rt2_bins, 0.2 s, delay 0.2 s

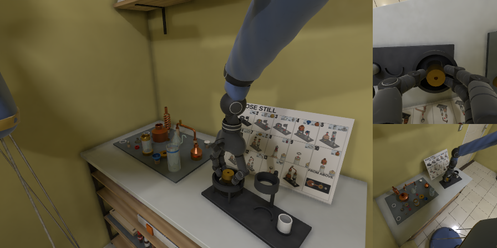R 614 -470 97, 2 4 -100, 26 96 4, 40, tips 0 -32 177, 15 30 178, -15 31 178. Base. Camera 102 -747 535, 68 62 -38, 65 -75 -5

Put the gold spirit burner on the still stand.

0 128 128 128 128 128 128 186 128 125 128 128 130 128 128 131 128 128 128 128
